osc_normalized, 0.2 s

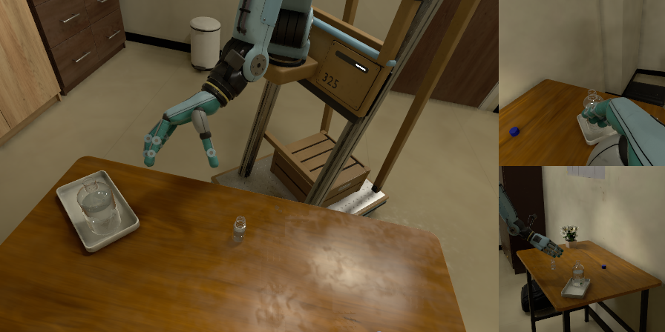R 729 249 172, 36 62 -70, 87 -48 3, 96, tips 15 -13 123, 21 105 124, 4 106 126, -13 107 122, -28 104 102. Camera 880 635 576, -45 -55 -71, -83 55 10

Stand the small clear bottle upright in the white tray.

[-0.124, 0.131, -0.039, -0.100, 0.059, 0.069, -1.00, 0.000, 0.000, 0.000, 0.000, 0.000, 0.000, 0.000, 0.000, 0.000, 0.000, 0.000, 0.000, 0.000, 0.000, 0.000]
